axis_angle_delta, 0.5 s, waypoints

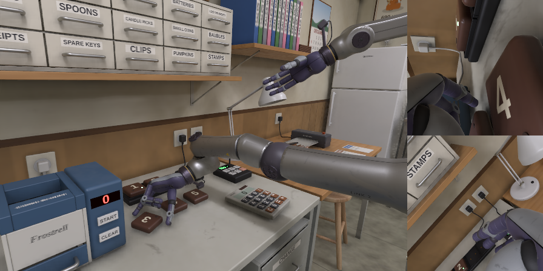R 546 50 448, 38 86 -35, 75 -50 -42, 106, tips 16 -12 136, 28 115 137, 5 116 138, -18 116 134. L 698 435 22, -33 68 -66, -86 -51 -9, 67, tips 17 9 136, 28 -112 138, 6 -36 99, -11 -31 88. Camera 98 752 442, 73 -64 -24, -66 -75 2

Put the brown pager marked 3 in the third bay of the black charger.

right position: 0.0 0.0 0.0
left position: 0.0 0.0 0.0; gripper: 2.4; thumb: 0.0 -2.7 0.0; index: -0.2 2.5 0.0; middle: 0.0 0.0 0.0; ring: 0.0 0.1 0.0
